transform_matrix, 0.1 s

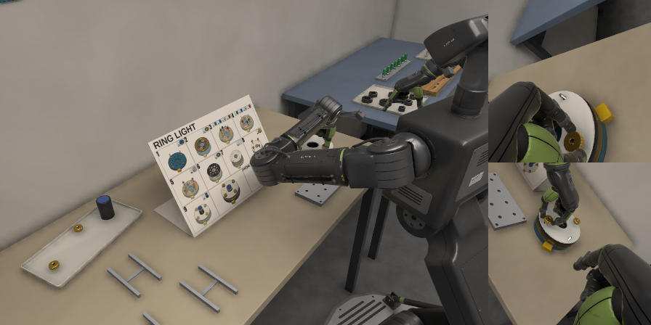R 328 -231 1040, 0 2 -100, 71 71 1, 72, tips 15 -12 123, 15 105 124, 7 44 75, -10 40 67, -21 39 59. L 451 -8 915, 1 -1 -100, -75 66 -1, 11, tips 15 -28 124, 15 -63 125, 7 -44 67, -10 -41 60, -22 -40 54. Base. Camera -372 857 1614, 71 -44 -55, -54 -84 -2
right matrix: -0.707 0.707 -0.003 0.328 0.707 0.707 0.017 -0.231 0.014 0.010 -1.000 1.040; gripper: 0.072; thumb: 0.015 -0.012 0.123; index: 0.015 0.105 0.124; middle: 0.007 0.044 0.075; ring: -0.010 0.040 0.067; little: -0.021 0.039 0.059
left matrix: -0.660 -0.751 0.012 0.451 -0.751 0.660 -0.009 -0.008 -0.001 -0.015 -1.000 0.915; gripper: 0.011; thumb: 0.015 -0.028 0.124; index: 0.015 -0.063 0.125; middle: 0.007 -0.044 0.067; ring: -0.010 -0.041 0.060; little: -0.022 -0.040 0.054
base: 0.000 0.000 0.000

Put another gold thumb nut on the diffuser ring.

right matrix: -0.707 0.707 -0.002 0.328 0.707 0.707 0.016 -0.231 0.013 0.010 -1.000 1.040; thumb: 0.016 -0.012 0.123; index: 0.015 0.106 0.124
left matrix: -0.660 -0.751 0.012 0.451 -0.751 0.660 -0.009 -0.009 -0.001 -0.015 -1.000 0.913; gripper: 0.000; thumb: 0.016 -0.032 0.124; index: 0.016 -0.058 0.124; little: -0.021 -0.040 0.054
